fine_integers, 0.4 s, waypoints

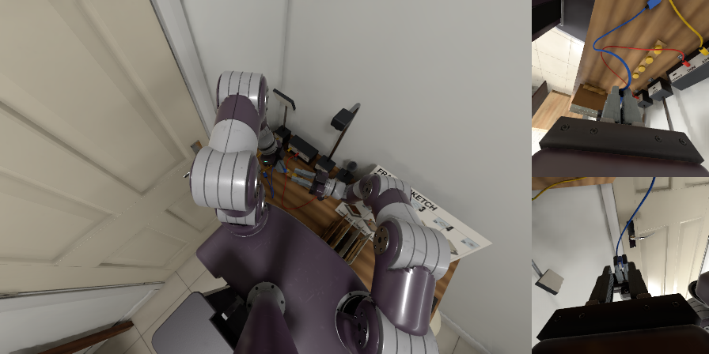R 339 197 218, -33 94 0, -94 -33 0, 28. L 317 261 229, 15 -41 -90, 94 33 0, 9. Base. Camera -11 44 932, 33 30 -90, 67 -74 0
33893,19729,21833,-14597,10264,14516,2794,31711,26074,22875,15931,22458,-3569,879,0,0,0

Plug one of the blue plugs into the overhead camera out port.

33897,19992,21886,-14591,10283,14500,3094,31672,26076,22846,15908,22473,-3566,0,0,13,0
